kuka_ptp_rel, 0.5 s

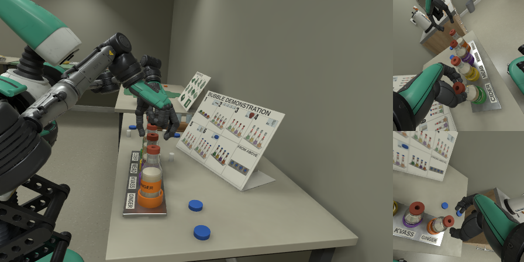R joints 123 67 -70 131 82 -102 70, 452 -209 1017, 0 0 -100, 98 -19 0, 47, tips 15 15 124, 24 78 125, 6 78 125, -10 40 66, -21 39 59. L joints 104 54 -64 113 111 -77 -19, 465 91 971, 0 0 -100, -17 98 0, 28, tips 18 -25 124, 23 -66 124, 5 -69 125, -11 -43 56, -22 -42 51. Torso joints 129. Base. Camera 385 -835 1231, 26 92 -30, 96 -24 12

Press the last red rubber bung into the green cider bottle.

R: PTP_REL {A1 0.07, A2 -0.18, A3 0.00, A4 -0.01, A5 0.01, A6 -0.12, A7 0.12}
R: GRIP(47.8)
L: PTP_REL {A1 2.29, A2 1.00, A3 2.83, A4 -3.68, A5 2.77, A6 -4.64, A7 -0.92}
L: GRIP(45.9)
L: SET_thumb({thumb_x -2.6, thumb_y 9.9, thumb_z 0.7})
L: SET_index({index_x 0.6, index_y -11.9, index_z 0.6})
L: SET_middle({middle_x 1.0, middle_y -8.5, middle_z 0.0})
L: SET_ring({ring_x 0.3, ring_y 2.6, ring_z 6.5})
L: SET_little({little_x 0.3, little_y 1.8, little_z 3.8})
